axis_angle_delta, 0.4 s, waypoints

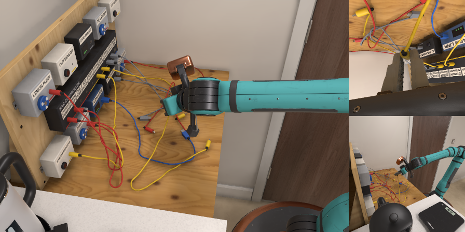R 437 -335 134, 30 -74 -61, 93 38 0, 12. Camera 555 428 738, -13 -75 -65, -98 18 -1

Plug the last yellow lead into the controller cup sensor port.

position: 7.3 -5.9 2.3; rotation: 0.00 -0.02 1.00 30.6; gripper: 0.0
